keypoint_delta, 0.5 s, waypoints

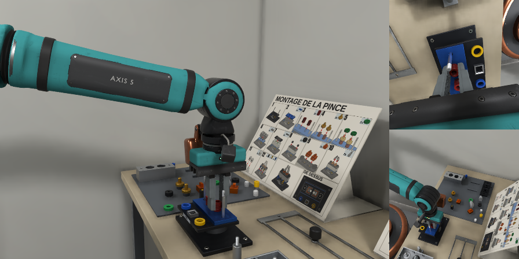R 47 288 637, 0 100 0, -93 0 -38, 16. Camera 364, 0 19 98, 100 1 0

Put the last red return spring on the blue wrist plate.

R499503500516499505488500495
